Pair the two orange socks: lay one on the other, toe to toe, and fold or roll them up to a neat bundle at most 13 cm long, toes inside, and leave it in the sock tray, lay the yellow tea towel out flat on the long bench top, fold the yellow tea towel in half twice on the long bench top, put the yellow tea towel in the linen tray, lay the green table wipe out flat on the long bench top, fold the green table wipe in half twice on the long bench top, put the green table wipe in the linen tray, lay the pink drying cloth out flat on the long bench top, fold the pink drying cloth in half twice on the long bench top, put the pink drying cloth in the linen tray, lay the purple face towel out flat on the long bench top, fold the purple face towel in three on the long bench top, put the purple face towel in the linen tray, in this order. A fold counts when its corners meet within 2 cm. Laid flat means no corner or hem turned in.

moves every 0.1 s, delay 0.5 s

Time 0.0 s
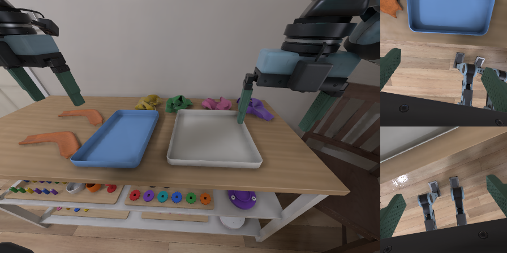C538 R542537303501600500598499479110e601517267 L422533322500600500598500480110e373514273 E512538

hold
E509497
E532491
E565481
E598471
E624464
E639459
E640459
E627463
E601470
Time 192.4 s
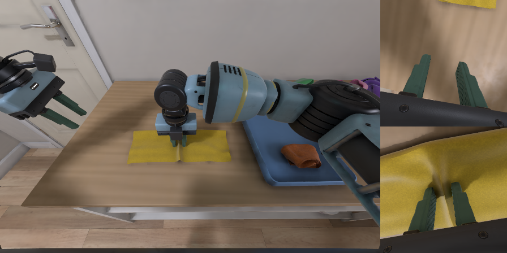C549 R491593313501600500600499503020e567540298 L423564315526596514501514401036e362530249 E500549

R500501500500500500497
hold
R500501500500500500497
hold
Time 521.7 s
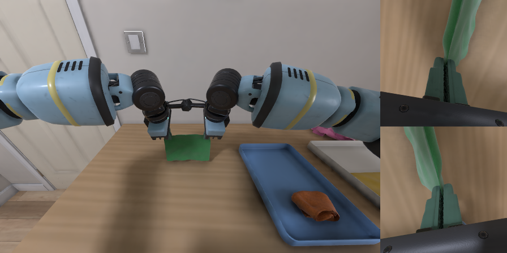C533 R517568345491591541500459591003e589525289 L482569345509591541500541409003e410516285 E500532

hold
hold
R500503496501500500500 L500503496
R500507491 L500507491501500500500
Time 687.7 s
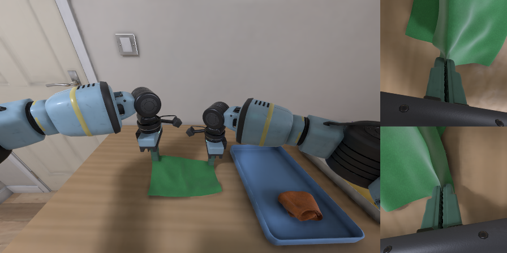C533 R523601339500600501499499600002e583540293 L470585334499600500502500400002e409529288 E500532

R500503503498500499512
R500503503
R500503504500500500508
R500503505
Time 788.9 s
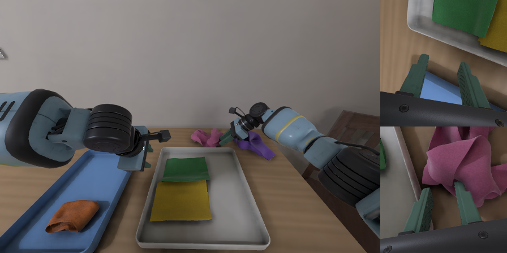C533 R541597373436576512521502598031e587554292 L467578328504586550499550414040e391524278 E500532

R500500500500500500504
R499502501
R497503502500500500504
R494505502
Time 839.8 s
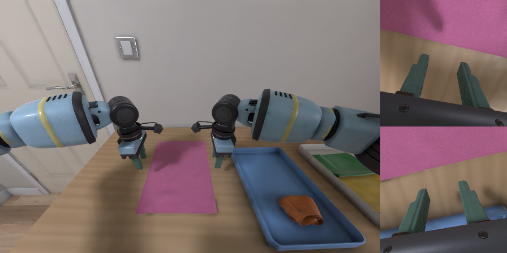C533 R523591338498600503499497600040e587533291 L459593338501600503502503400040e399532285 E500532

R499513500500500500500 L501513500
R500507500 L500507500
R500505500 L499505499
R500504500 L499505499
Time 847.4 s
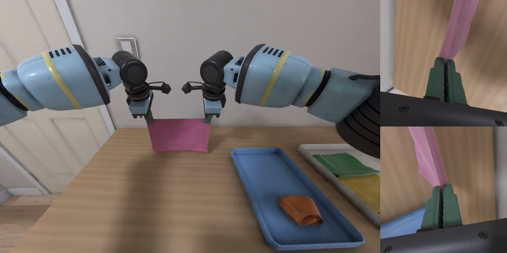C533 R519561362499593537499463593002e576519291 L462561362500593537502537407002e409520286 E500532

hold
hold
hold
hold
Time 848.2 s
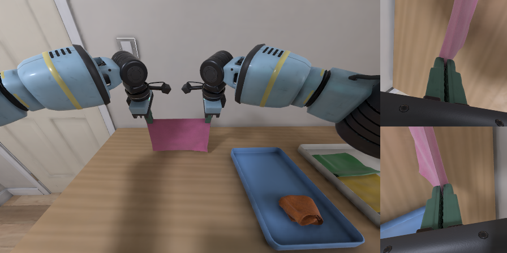C533 R519561362499593537499463593002e576519291 L462561362500593537502537407002e409520286 E500532

hold
R500500500501500499500
hold
hold
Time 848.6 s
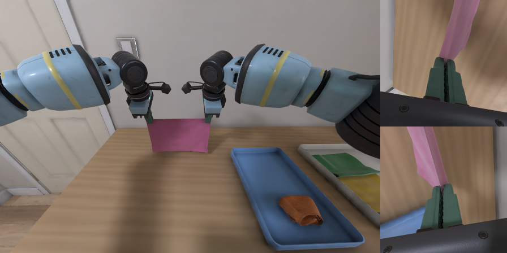C533 R519561362499593537499463593002e576519291 L462561362500593537502537407002e409520286 E500532

hold
hold
hold
hold
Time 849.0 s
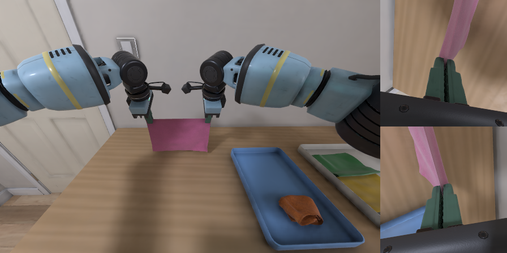C533 R519561362500593538499462593002e575519291 L462561362500593537502537407002e409520286 E500532

hold
hold
hold
hold
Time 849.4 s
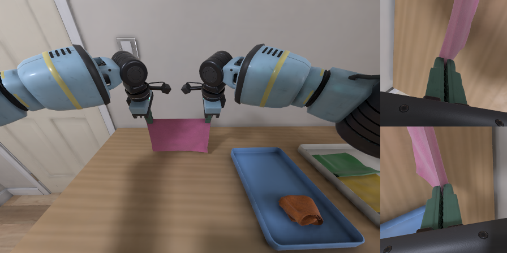C533 R519561362500593538499462593002e575519291 L462561362500593537502537407002e409520286 E500532

hold
hold
hold
R501505499 L500506499e499498499
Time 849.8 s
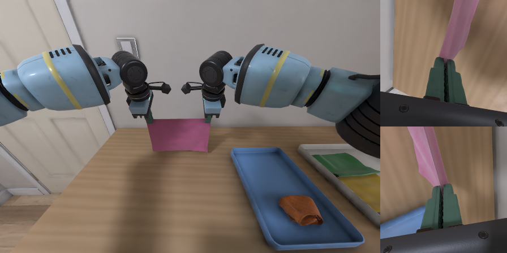C533 R519561362500593538499462593002e575519291 L462561362500593537502537407002e409520286 E500532

R501511498 L500511498
R501515494 L500514493
R501515489 L499515488
R501513483 L499513483
R501509480 L500509480
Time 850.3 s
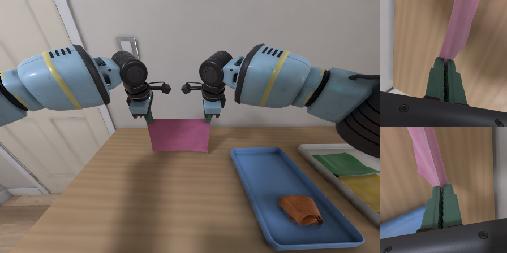C533 R519562362500593538499462593002e576519291 L462562361500593537502537407002e409520286 E500532

R501506478 L500506478
R501504477e513495495 L499504478500499501500
R501504477 L500504478
R501505478 L500505478500500500500e490497493
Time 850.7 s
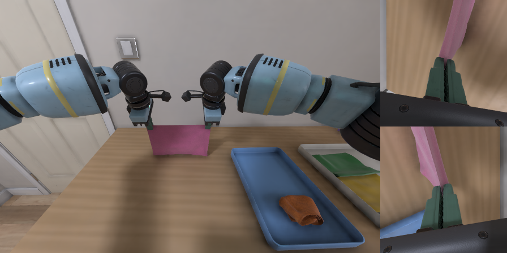C533 R520568357500592538499462592002e580522290 L462568357500593538502538407002e404521285 E500532

R501507479 L500507479
R501509479 L500509480
R501510480e509499497 L500510480
R501512481 L499511481
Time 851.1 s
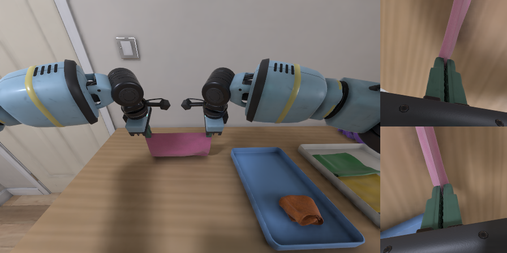C533 R520570347499592538499462592002e586520289 L462570347499593538502538407002e399521282 E500532

R500512482 L500512482
R500514483 L501514482
R500514484 L501514483
R500515483 L500515484
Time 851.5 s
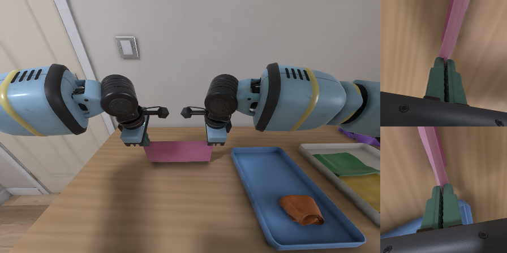C533 R520573338499592538499462592002e590520287 L462574338499593538502538407002e395521280 E500532

R500516483e504503499 L500516484
R500516484 L500517485e496505498
R500515486 L499517486
R500515487 L500515487
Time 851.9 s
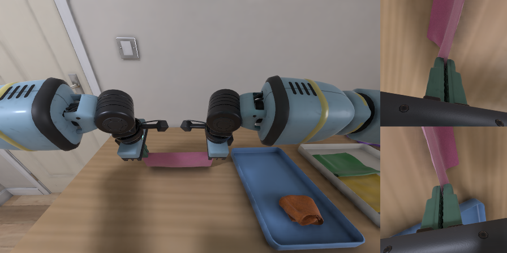C533 R520579331500592538499462592002e592522287 L462580330499593538502538407002e392523279 E500532

R500517486 L500517486
R500518485 L501517486
R500518485 L501516486
R500517485e501505501 L500516486
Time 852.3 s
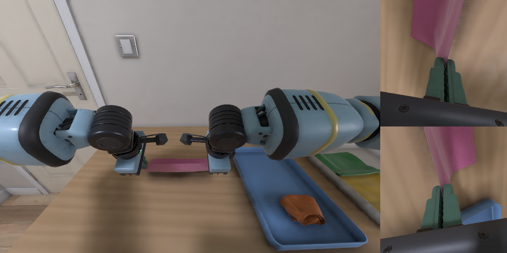C533 R520585323500592538499462592002e594523287 L462586323499593538502538408002e390524277 E500532

R500517485 L500517486e499505501
R500516485 L500517485
R500515485 L501515484
R500517484 L501517483
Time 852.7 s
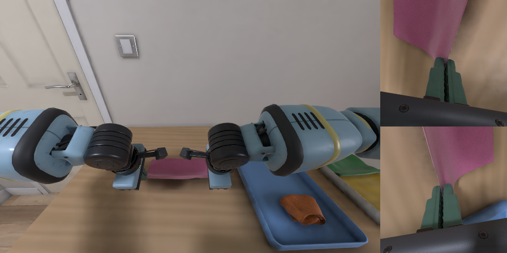C533 R520592317500592538499462592002e594526287 L463592317499593538502538407002e389527278 E500532

R499510488 L501511488
R500506492 L501507492
L500503496
R500501499
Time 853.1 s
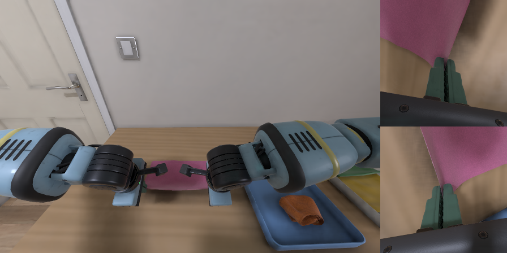C533 R520600311500593538499462593002e593529289 L463601311499593538502538407002e389531278 E500532

hold
L500500500
hold
R500500500500500501514 L500500500500500500515
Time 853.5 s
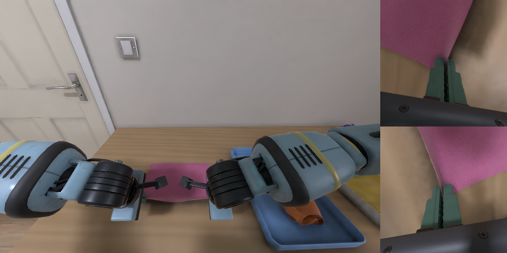C533 R520603307500593538499462593002e593531289 L463604307499593538502538407002e389533279 E500532

R500500498500500501509 L500500498500500500509
R501500496500500500522 L500500496500500500515
R502499495 L499499495
R503497495 L497497495
R508496496 L491497496
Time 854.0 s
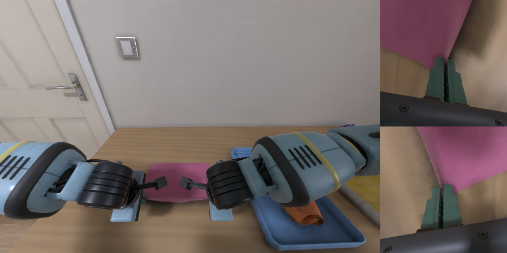C533 R520603307499593538499462593004e593531289 L463604307499593538502538407011e389533279 E500532

R513497498 L486497497
R517495499 L483496499
R517492500500500500505 L483493501500500500505
R513487499497502501500 L486489504497503500500
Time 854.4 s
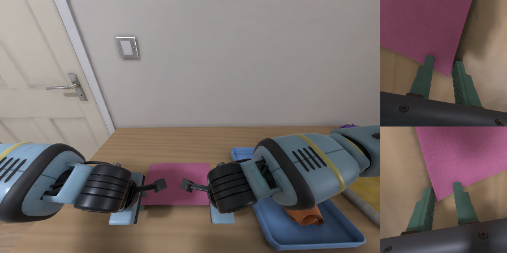C533 R521603305499593538499462593026e594531289 L462604305499593538502538407026e388533278 E500532

R508483499494505502509 L490484507494506499510e488489486
R507478499492508503500 L490480512491509498500
R508476498490509503506 L490478515490511498507
R507480498490510504500 L492481516490512498500
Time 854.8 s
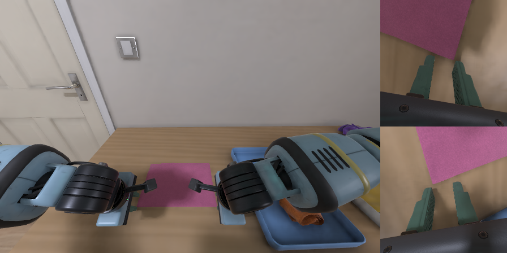C533 R528600304499593537500463593031e601529285 L455601305500593537502537407031e381533272 E500532

R505487499492512504504 L495486516491513499504
R503491499493514504500 L497491517492514500500
R502493498494514504504e503496497 L498494517493515500504
R502495498495514504500 L498495518494515500500
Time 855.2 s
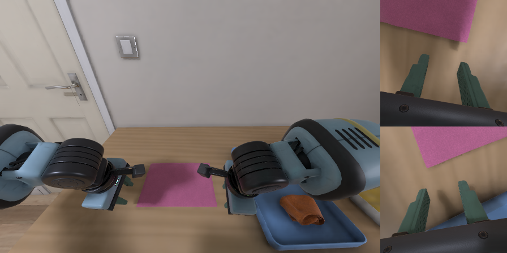C533 R531591304499596527510473596046e606526281 L451593309505596526491527404047e377529267 E500532

R502496498495515503506 L498495518495515501505
R501497498495515503500 L498497518494515501500
R501497499496514504500 L498497518494515501500
R501499499496511503500 L499498514496512500500
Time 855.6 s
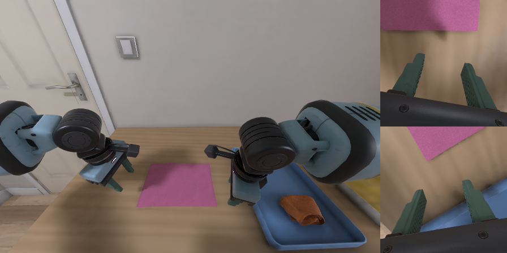C533 R532586303497598517530485594054e609525280 L449589316510599512471515405055e379528268 E500532

R501500500497507502500 L500499509497507500500
R500500500499503501500 L499500504499503500500
hold
hold
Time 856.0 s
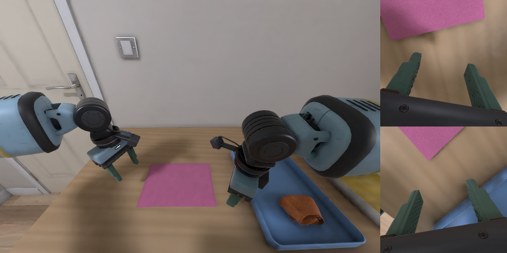C533 R532585302494599511551493586060e610525279 L448587324511599501451506413060e384529274 E500532

R500500500500500500500
R498500500500501500500 L502500502500501501500
R488500499500504500500 L512500510500505501500
R478501498499508500500e479494511 L523501518500508501500e527496519
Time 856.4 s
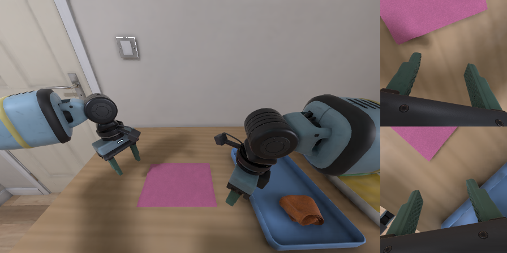C533 R533585302493599509556496583060e610526279 L448587327511599497445504417060e386530276 E500532

R473502499499510500500 L528502522500510501500
R472501500499511501500 L529501522500511501500
R471501501499512501500 L530501521500512501500
R472503501499512500500 L530502520500512501500
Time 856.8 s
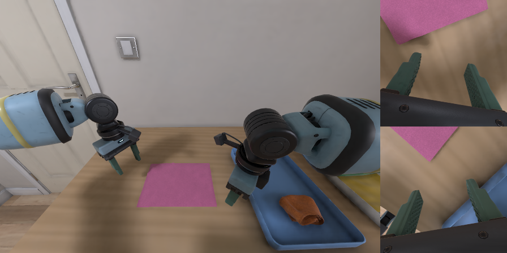C533 R530585302493599509558496581060e609525280 L450587329510599497442504418060e389530278 E500532

R471503499499513500500 L530502519500513501500e539502515
R471503498499515501500 L529501517500514501500
R472504498499515501500e472496507 L527502512500515501500
R475504499499515501500 L525503507500516501500
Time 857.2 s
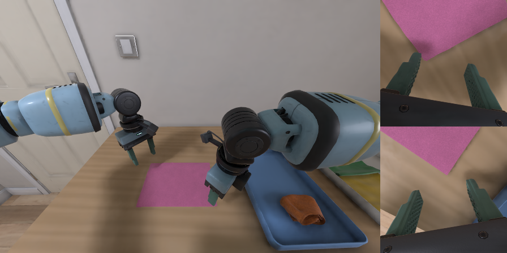C533 R517585301495600509573498569060e597522285 L464586339508600495428502431060e404529286 E500532

R478505501499516500500 L522505503501516501500
R481505503499516500500 L519505501502515500500
R482507505498515500500 L517507499503515500500e513500502
R482508507498515500500 L517509497503516500500
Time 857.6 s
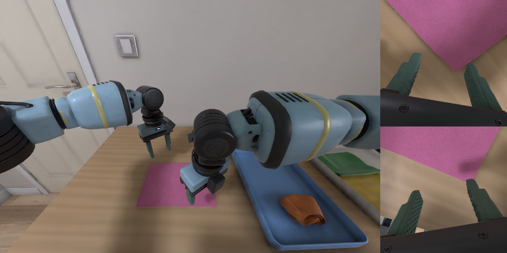C533 R506586301496600508584499554060e584521289 L475586344505600493416500445060e420530292 E500532

R484510507498515500500 L516511496502516500500
R487514506498516499500 L513516495501515501500
R490513506499516500500 L510515497502515501500
R493515504499514500500 L507518498502515500500
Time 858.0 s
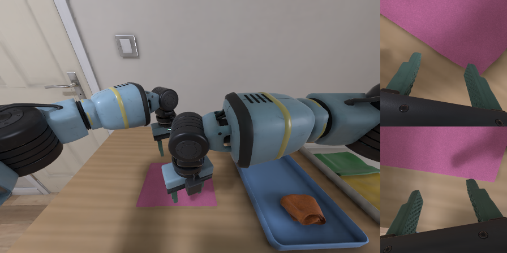C533 R497589302498600506595500532060e574522292 L484590345503600494406501466060e429532294 E500532

R497523502499509500500 L504525499502510500500
R499529501499505500500 L501530500501504500500
R500523501 L500524501e501509501
R501514501 L500514501
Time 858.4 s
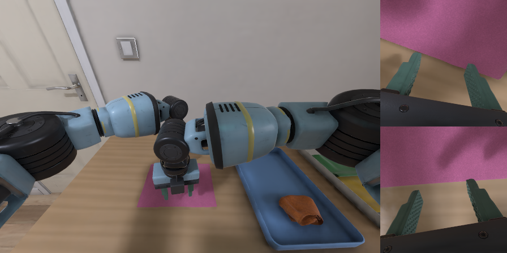C533 R491595306500600504600500509060e566526293 L489597344501600496401500489060e432536295 E500532

R501508500 L499510500
R500505501 L499511500
R500506501 L499512500
R500506501500500500494 L499512500499500500494
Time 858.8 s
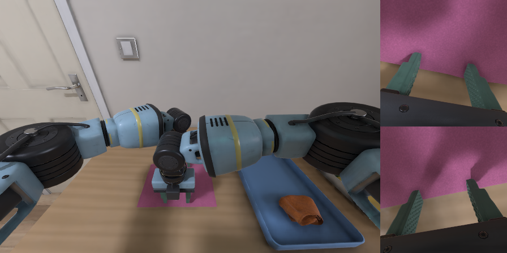C533 R490605306500600502600500499060e564532294 L490606344501600498400501499060e433541295 E500532

hold
hold
R501506501499499500497
hold
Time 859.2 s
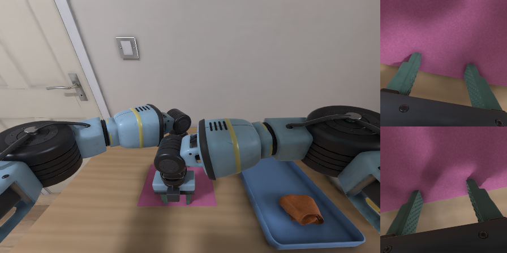C533 R490606307500600503600500500060e564533295 L490606345500600499400500499060e433540296 E500532

hold
R500506501500500500496 L499512500499500500493
hold
R500506501499500500497
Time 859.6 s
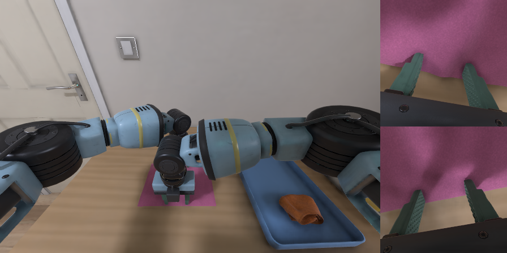C533 R490606307500600503600500500052e564533295 L490606345500600499400500499055e433540296 E500532

hold
R501506500500500500496 L499512500499500500494
hold
hold
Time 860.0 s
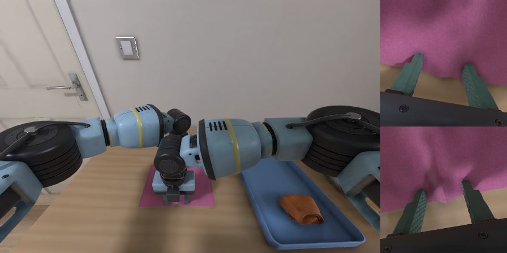C533 R490606307500600504600500500049e564532295 L490606345500600499400500499048e433540296 E500532

hold
R500506501499500500494 L499512500498500500493
hold
R500506500499500500497
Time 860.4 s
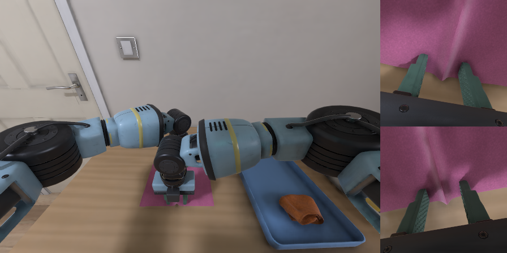C533 R490606307500600504600500500042e564532295 L491606345501600499400501499043e433540296 E500532

Re499499500
hold
hold
hold
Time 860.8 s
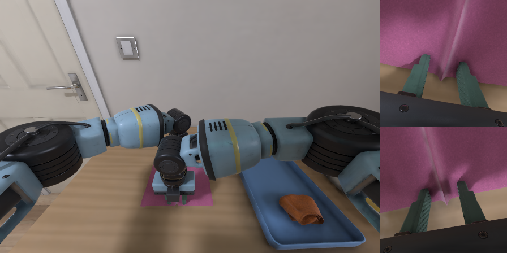C533 R490606307500600504600500499034e564532295 L491606345501600499400501499037e433540296 E500532

R501506501499499500496 L499512499499500500493
hold
hold
hold
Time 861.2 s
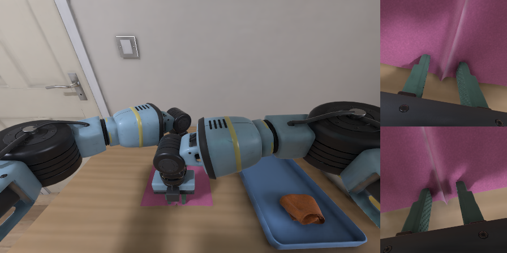C533 R490605306500600503600500499034e564531295 L491605344501600499400501499037e433540296 E500532

R500506501500500500493 L499512500499500500493
hold
R501506501499500500493 L499512500499500500493
hold
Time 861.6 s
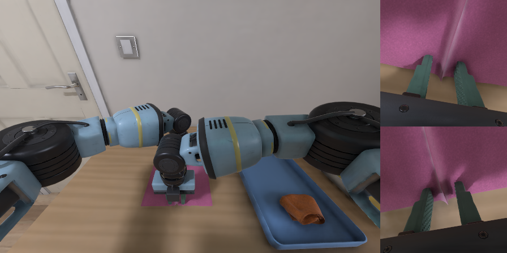C533 R490605306500600503600500500031e564531295 L491605344501600499400501499031e433540296 E500532

R501506501500500500493 L499512500498500500492
hold
R500506501499500500495 L498512499499499501494
hold
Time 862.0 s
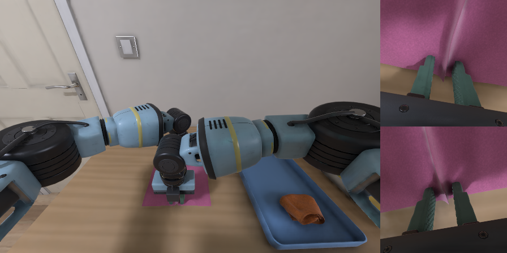C533 R490605306500600503600500500019e564531295 L491605344501600499400501499020e433540296 E500532

L497512500499500501495
L497512500499500500495
hold
hold
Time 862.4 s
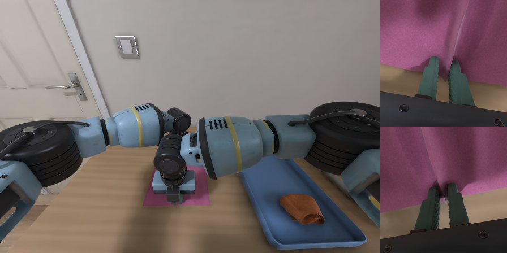C533 R490605306500600503600500500007e564531295 L491605344501600499400501499010e433540296 E500532

hold
hold
hold
hold
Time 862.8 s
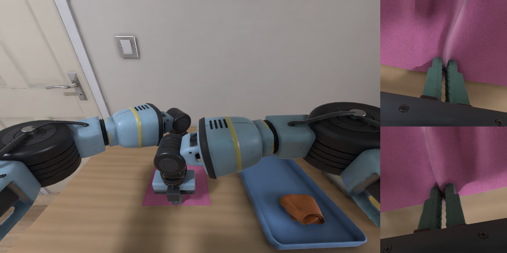C533 R490605306500600503600500499007e564531295 L491605344501600499400501499007e432540296 E500532

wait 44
R500505501 L498511500
R500501501 L498507500
R500497501 L498501500
R500493500499500500495 L499496500
R500490499 L499492500500500501490
R500488499 L500489499501500501500
R501488500499499500500 L500488499
R501488500 L500487500501500500500
R501489500499500500500 L499488501
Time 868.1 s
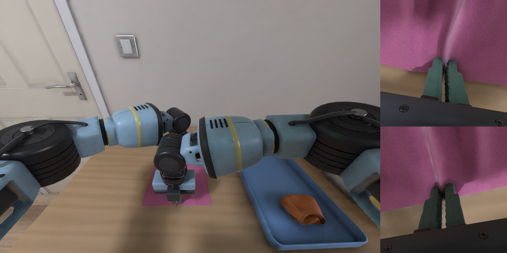C533 R490604306500600502600500500007e565530294 L490604344501600498400501499005e432539295 E500532

R500493500 L499493500501499500500
L500498500
L500500500500500500500
hold
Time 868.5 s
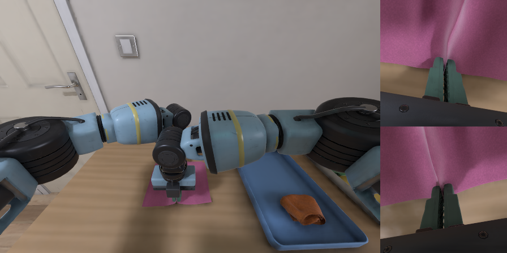C533 R490599306500600501600500500004e566528294 L490600343500600499400500499004e432537295 E500532

hold
R500494500 L500494501
R500486499 L500487501
R501479499 L500479500
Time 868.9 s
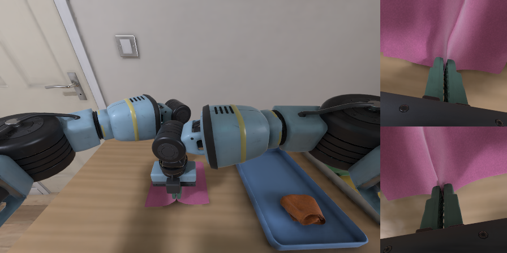C533 R490596306500600501600500500004e566527293 L490597344500600501400500499004e431536295 E500532

R501476499e501485496 L500475500e501484498
R500474500 L500473500
R500474500499499499500 L500473500500499500500
R502476501499495499500 L498475502500495499500
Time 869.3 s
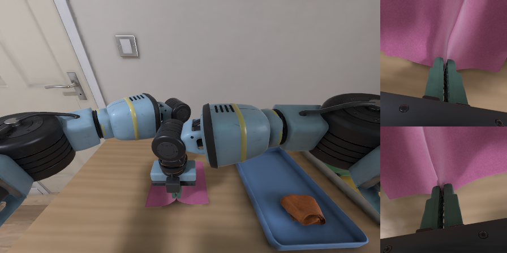C533 R490593305500600501600500500004e566526293 L490594344500600500400500499004e431534294 E500532

R504479502500490499500 L496479503500490499500
R508481505500487498500 L492482505500487499500
R510484507500486498500e504492497 L490484506501485498500
R511489508501485498500 L489489505501485498500e490492497
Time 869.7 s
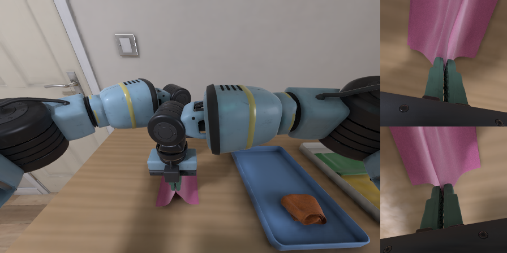C533 R490581305500600500600500500004e566519291 L490582343501600500400501499004e432527293 E500532

R511493509501485497500 L490494504501485498500
R510496510501485496500 L490498504501485497500
R509500510502485496500 L490501504502485496500
R508500511502485496500 L490499503503485496500
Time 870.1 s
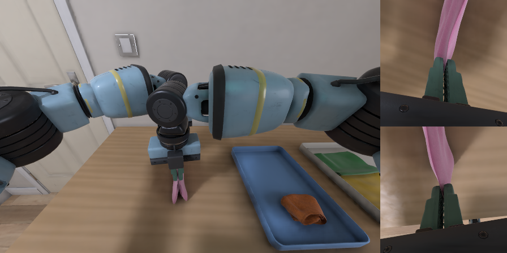C533 R494572308503600501598497521004e568516290 L487573345503600501403504478004e430524292 E500532

R509499512502485496500 L490498502503485497500
R509499512503485497500 L490499502502485497500e486495496
R508499512503486497500 L491499502502485497500
R507499513502486496500 L492499502502485496500
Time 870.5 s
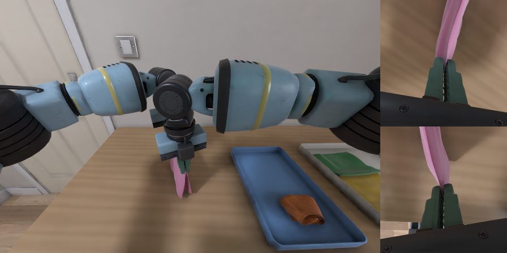C533 R499572312507600505590492542004e569516290 L483573347507600505410509457004e424524292 E500532

R507500514502485496500 L492500502502486496500
R507500515503485496500 L493500502503486497500
R507500515503486496500 L495499502503485497500
R506500514503486497500 L495499502503485497500
